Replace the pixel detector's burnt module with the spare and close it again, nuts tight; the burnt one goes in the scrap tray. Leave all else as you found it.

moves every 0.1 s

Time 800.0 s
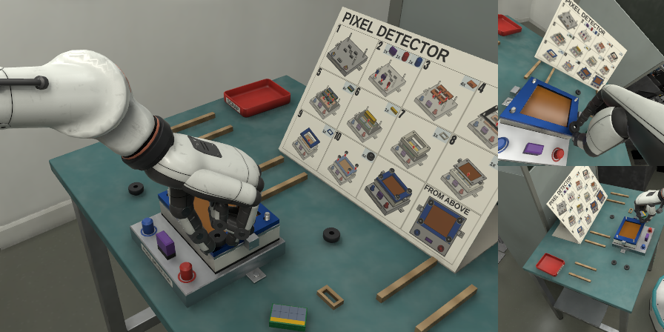C536 R488628386501600496594500534005t520548676i522585678m510564589r485561580l469559572e374545314

hold
hold
R500500500500500500500
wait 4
Rt504509498
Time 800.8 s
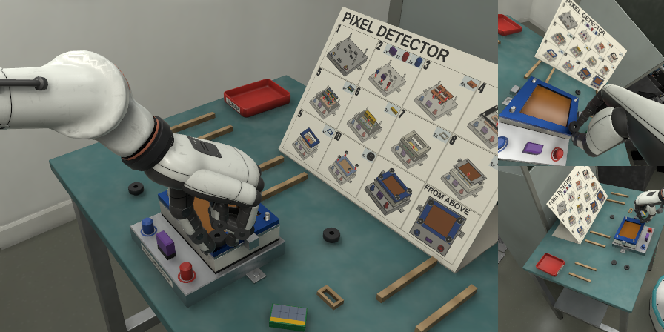C536 R488628386501600496594500534005t521548676i522585678m510564589r485561580l469559572e374545314

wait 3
Rt502505499i501495499
Rt500501500i500499500
Rt500499500i500501500
Rt500498500i500501500
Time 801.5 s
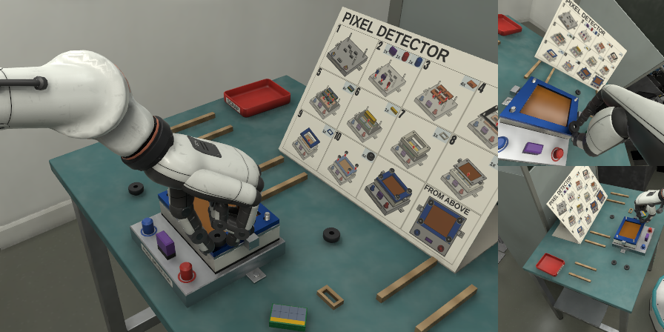C536 R488628386501600496594500534007t521547676i522586679m510564589r485561580l469559572e374545314

Ri500502500
Rt500498500i499503500
Rt501493500i499508499m500500503r500498503l500499502
Ri499506499m499500506r500499505l501497508
Rt501496500m499499506r501496507l501498505
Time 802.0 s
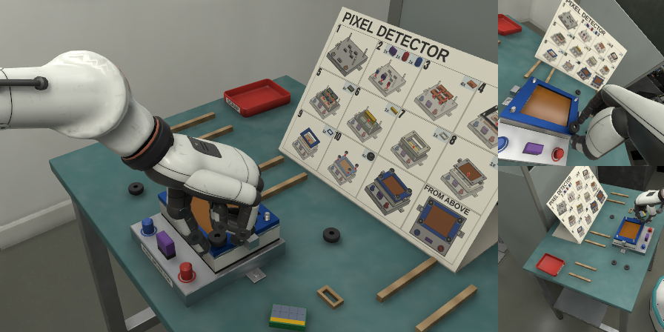C536 R488628386501600496594500534017t521540676i521593678m509564593r485559583l469557575e374545314

Rm499498509r500498508l502497505
Rm500500506r500499507l501498504
Rm500502505
Rm500500503r500500503l500500502
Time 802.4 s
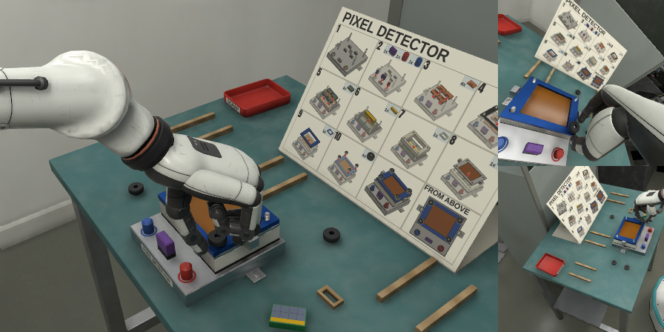C536 R488628386501600496594500534018t521539676i521595678m509563601r486557592l470554582e374545314

Rm500500503l501501502
Rm500500503
Rm500500503l500501502
Rl500500501
R501500500501500501500
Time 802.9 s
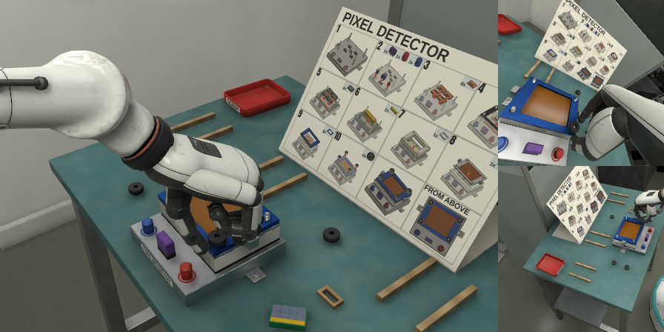C536 R488628386501600496594500534018t521539676i521595678m509562605r486557593l470555585e374545314

hold
hold
hold
R500498501501502500500
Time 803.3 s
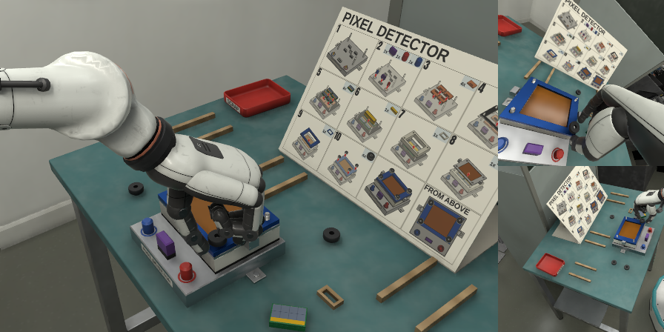C536 R488628386500600497594501534018t521539676i521595678m509562605r486557593l470555585e374545315

R499496503501503500500
R499497504501503500500
R499499505501504500500
R498500505501504501500
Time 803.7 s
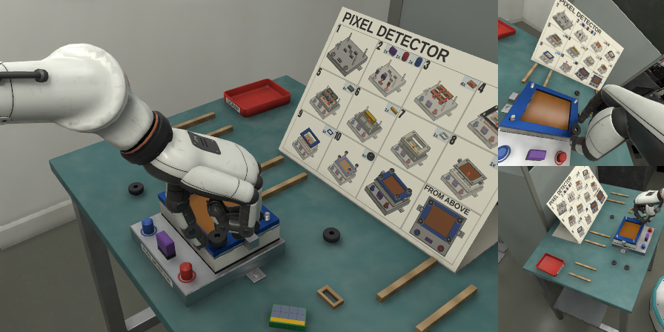C536 R488627388500600499596500529018t521539676i521595678m509562605r486557593l470555585e375545314

R498500504501503501500
hold
R500500500
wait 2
R500500500t500497500i500502500
hold
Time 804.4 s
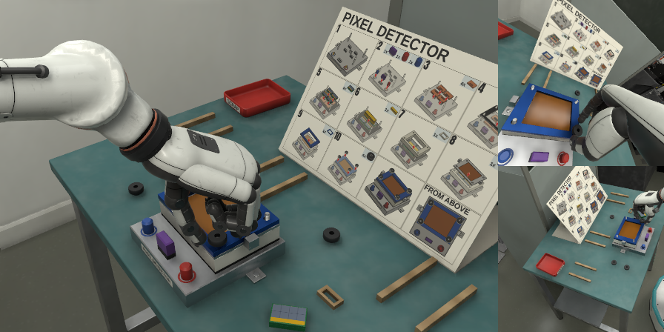C536 R487627389499600500596501527018t521539676i521595678m509562605r486557593l470555585e376545314

R500500500500506500500
R500500500500517500500
R500500500500526500500
R501500500499533500500
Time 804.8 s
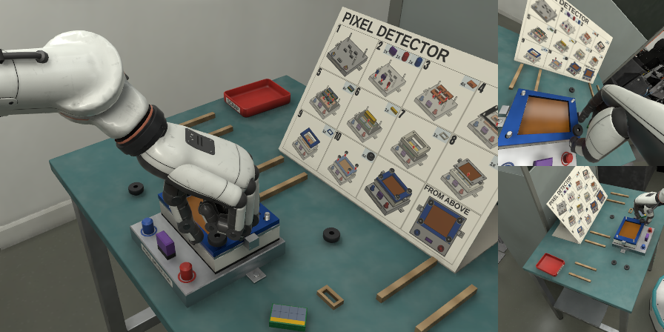C536 R487627389499600501600501504022t521536676i521596678m509562606r486557593l470555585e380544313

R501499500499537500500
R501500501499543500500
R501500501499549500500
R501501501499551501500
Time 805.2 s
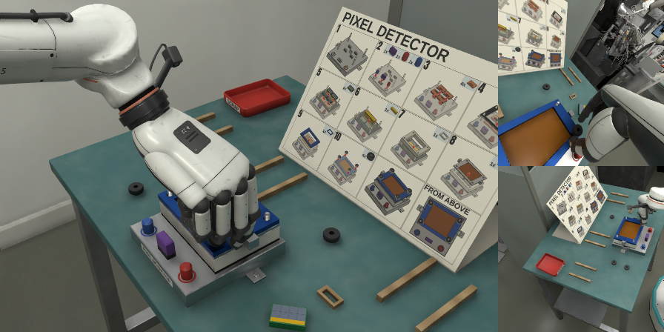C536 R488627389500600502582501443022t521536676i521596678m509562606r486557593l470555585e394540324

R500501501499551501500
R500501501498543501500
R500501500498532502500t500501500i500499500
R500501499499518502500t500505500i500495500
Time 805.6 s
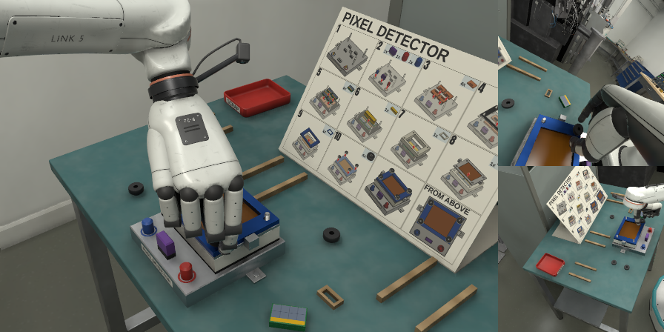C536 R488627389501600501532500405021t521536676i522596678m509562606r486557593l470555585e407540341

hold
R500500500500501501500i500495500
Rt500503500i500495500
Ri500499500
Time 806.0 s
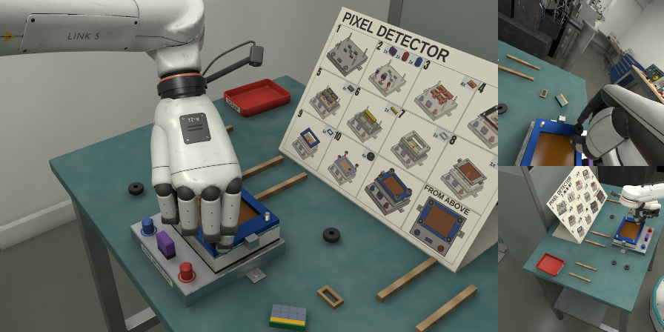C536 R488627389500600500526500403014t522541676i522592679m509562606r486557593l470555585e409541343

Rt500503500
Rt500503500
Rt500503500
Rt500503500
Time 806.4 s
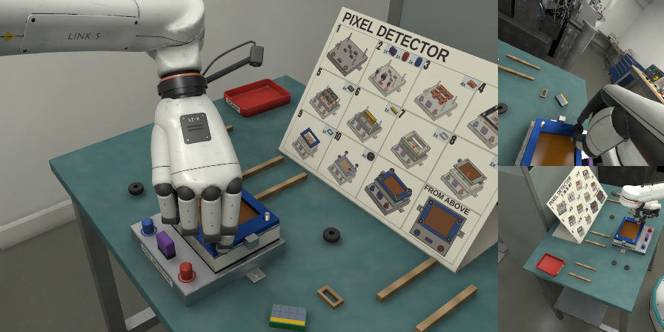C536 R488627389500600500526500403010t522546676i522592678m509562606r486557593l470555585e409541343

Rt500503500
Rt500503500
Rt500501500i500495499
Rt500504499i501491498m500500497r500501497l500501498
Rt500508497i501488497m500499495r500500496l501500496
R499500499500494500500r500500496l501501496
R499499499500488500500m500500495r500500496l501501496
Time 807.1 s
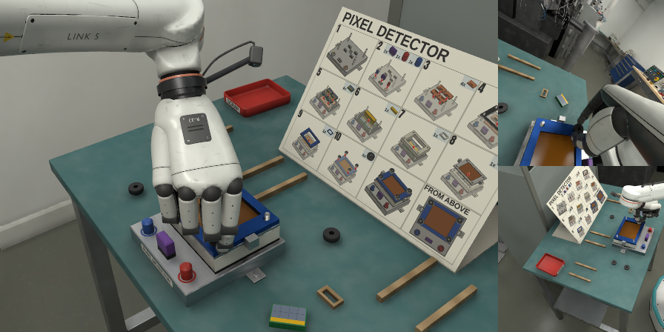C536 R488627389499600500529500404007t522547676i521590678m509562601r486557590l470556581e409541342

R499499499500480500500m500500495r500500496l501501496
R499500500500473500500m500500496r500501496
R499499499501469499500m500500496r500501496l500501497
R499499499501469499500m500500496r500501496l500501497
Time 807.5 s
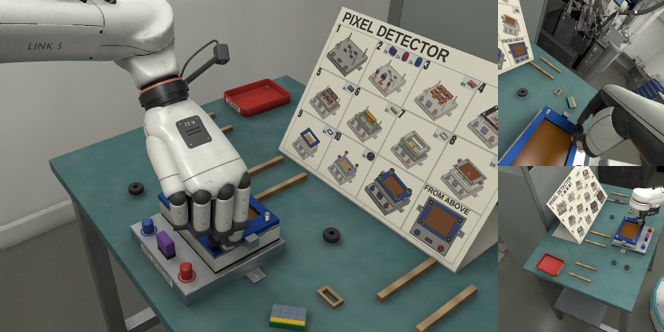C536 R488627389499600500557500418008t522547676i522590678m509562596r486558585l470557577e401540333

R499499499501469499500t500509498i501491498m500500496r500501496l500501497
R500499499500469500500m500500496l500501497
R500500499500469500500m500501497r499502498
R499500499501469499500
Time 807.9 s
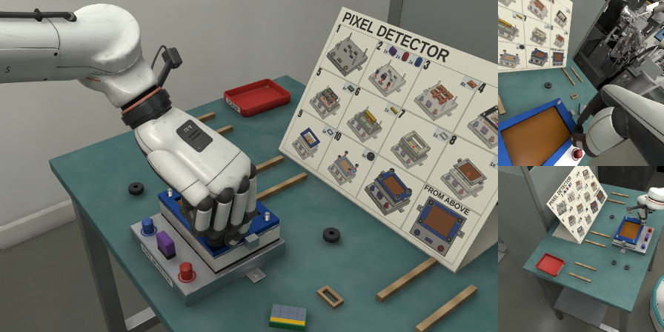C536 R488627390498600499591501459008t522546676i522589678m510563591r486559580l469559573e391541321

R499500499501469499500m499502498r499502499l500501499
R500500498501469499500
R500500498501470499500
R500500499501471500500
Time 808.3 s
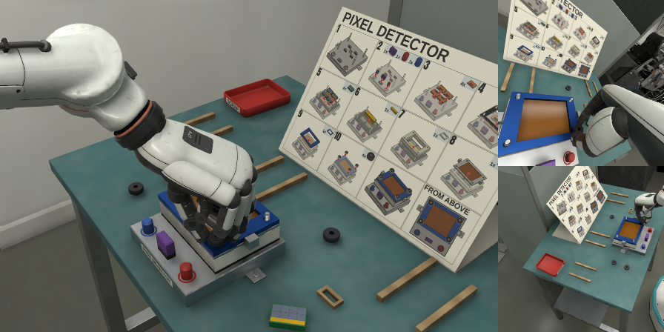C536 R487627389499600499600501500009t522546676i522589678m509564589r485561580l469560572e380544314

R500500499501473500500
R500500499502476499500
R500500499502478499500
R501500499501478500500
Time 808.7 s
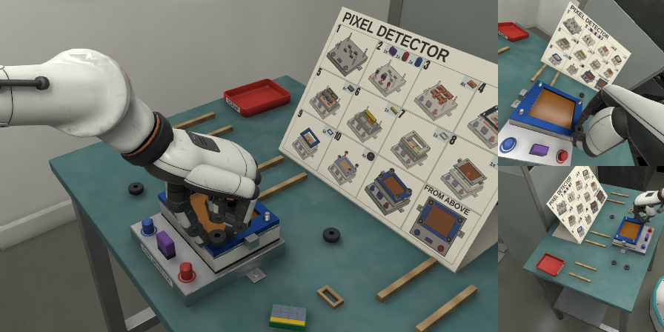C536 R487627389500600499591501542009t522546676i522589678m509564589r485561580l469560572e374545315

R502500499501479500500
R502500499501479500500
R501500499501478500500
R501500499501477500500
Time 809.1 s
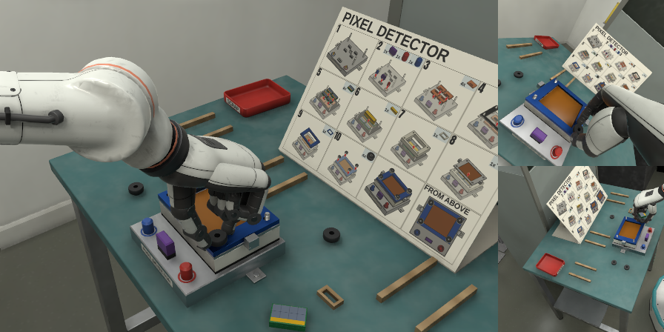C536 R487627389500600499572501570009t522546676i522588678m509564589r485561580l469560572e374544320

R502500499501477500500
R502500500501475501500
R502499499501473501500
R502499499500471501500
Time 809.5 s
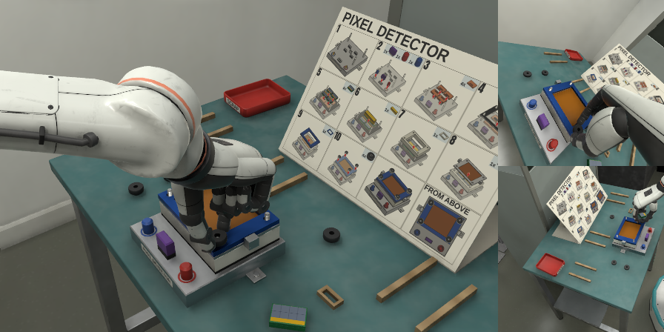C536 R486627389500600499541501591009t523546677i522588678m509564589r485561580l469560572e382542326

R502499500500470500500
R502499500501470501500
R502499500500469501500
R503500501500469501500
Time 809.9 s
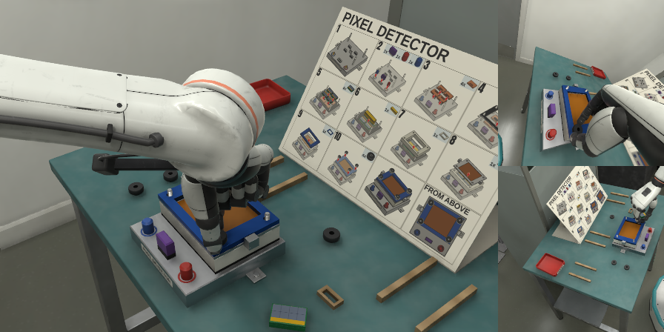C536 R486627389501600499502501600009t523545677i522588678m509564589r485561580l469560572e395540331

R502500501500470501500
R502500501500476502500
R502500501500483502500
R502500501500490501500
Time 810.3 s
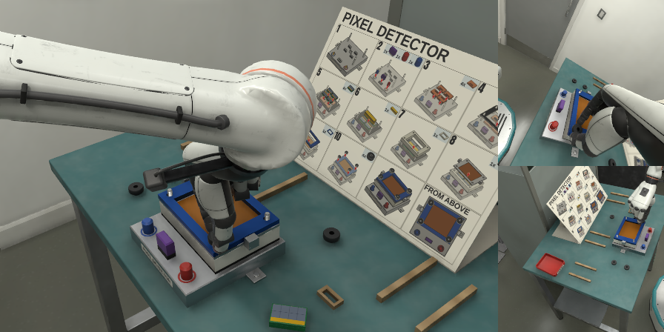C536 R487627389501600500460501592009t524545677i522588678m509564588r485561580l469560572e408540334

Rt496510497i501493498
hold
hold
R500500500
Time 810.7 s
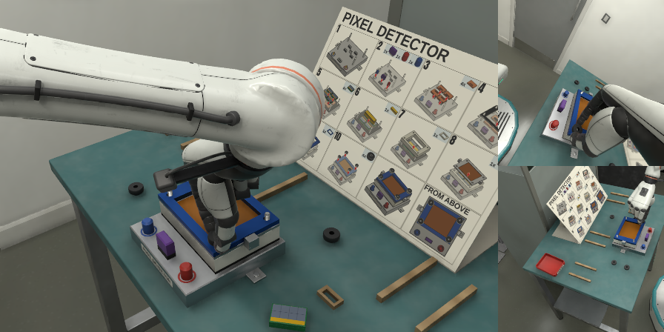C536 R487627389501600499457501590009t523545677i522588678m509564588r485561580l469560572e409540335

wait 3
Rt499506499i501496499
Rt500501500i500499500
Rt500499500i500501500
Rt500499500i500502500
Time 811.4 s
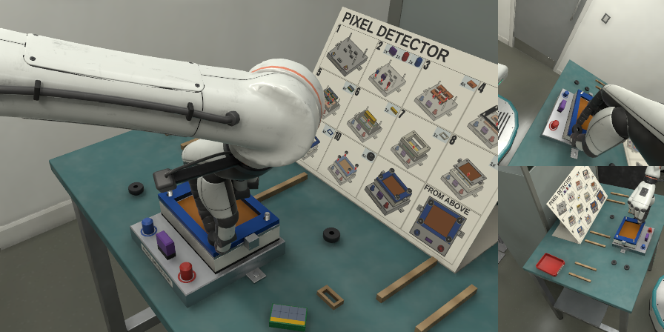C536 R487627389501600500457501590012t523544677i522589678m509564589r485561580l469560572e409540334

Rt499498500i499502500
Rt499498500i499503500
Rt499493500i499506500m500498504r500499502l501498503
Rm500500506r501495505l500498505
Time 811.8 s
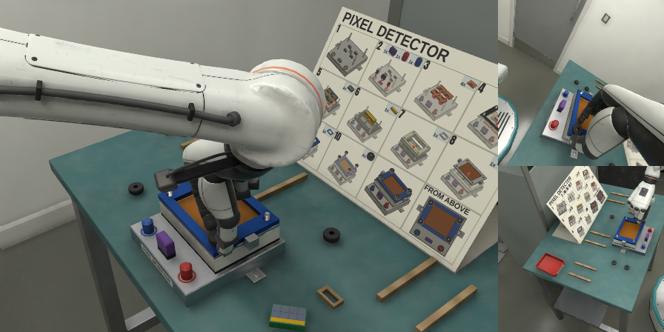C536 R487627389501600500457501590017t522540677i521593678m509564590r486560580l469559573e409540335

Rm500499505r500498508l501497508
Ri500501500m500499510r500499505l500499505
Rr500500503l500501504
Rm500501506r500500503l500500502
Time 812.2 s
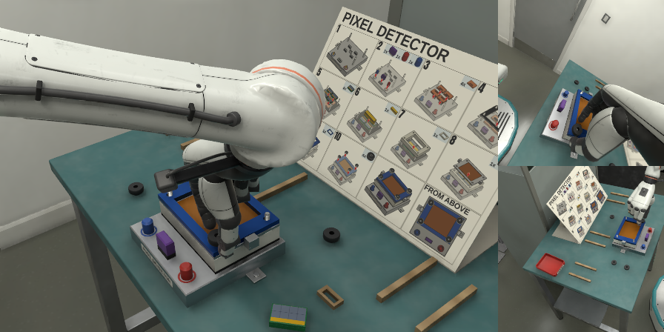C536 R487627389501600500457501590022t522536677i521597678m509562601r486557588l469557580e409540335

R500499500500504500500m500500503r500500503l501500502
R500499500500513500500m500500503r500500503l501500502
R499499500500524500500r500500503l501499502
R499499500500535500500m500500502r500500503
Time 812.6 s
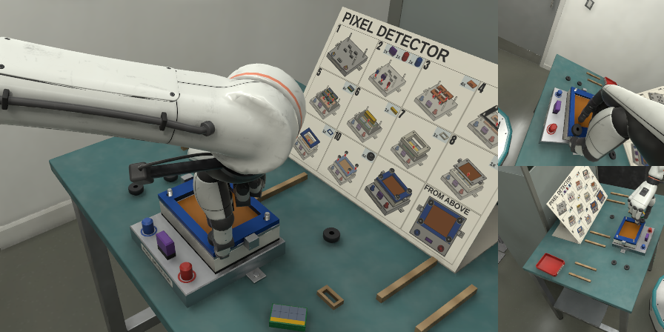C536 R487627389499600499482501598022t522536677i521597678m509562604r486557592l470556584e404540333

R500499500500541499500l500499501
R500499499501539498500l500499501
R499499499501534498500
R499499499500533498500
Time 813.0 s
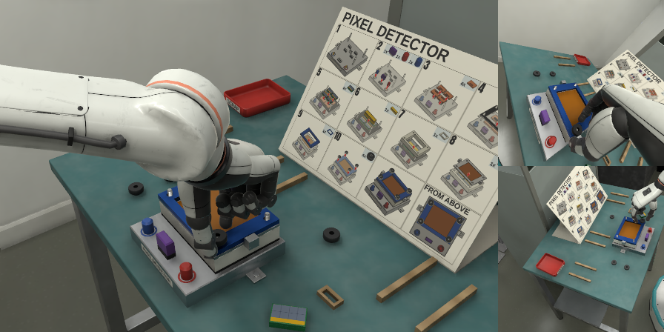C536 R487627389498600499538501592022t522536677i521597678m509561605r486557594l470555585e386541328

R499499500500528498500
R499499500500524498500
R499499500500523498500
R499499500500523499500
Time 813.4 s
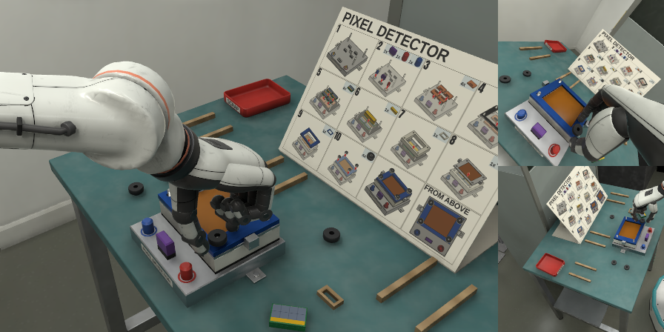C536 R487627389499600500570501571022t522536677i521597678m509561605r486557594l470555585e376544322

R500499500500522499500
R500500500499521499500
R500500501499521499500
R500500501499521499500
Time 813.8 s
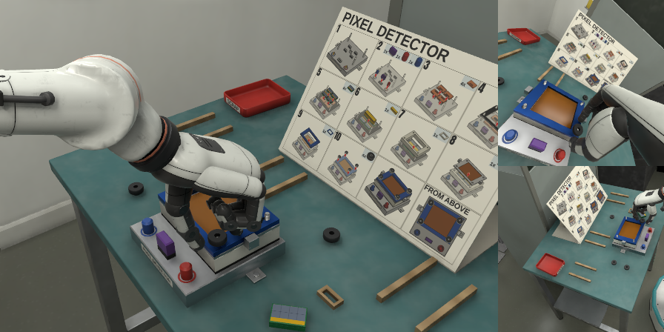C536 R487627389499600500588501548022t522536677i521597678m509561605r486557594l470555585e374545317

R500500500499522499500
R500500500499523499500
R501500500499524499500
R501499501499525500500
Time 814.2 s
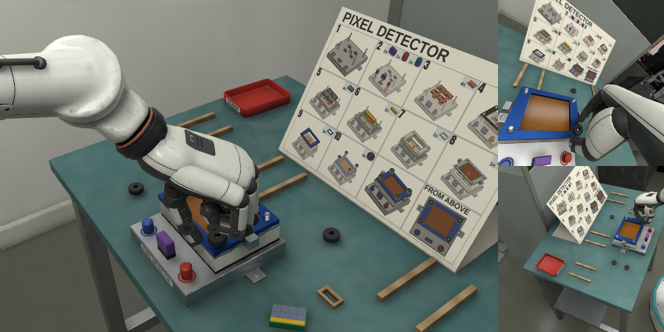C536 R487627389499600501599501510022t522536677i521597678m509561605r486557594l470555585e377545313

R500500501499529500500
R500500500499535500500
R500500500499539500500
R501500501499544500500
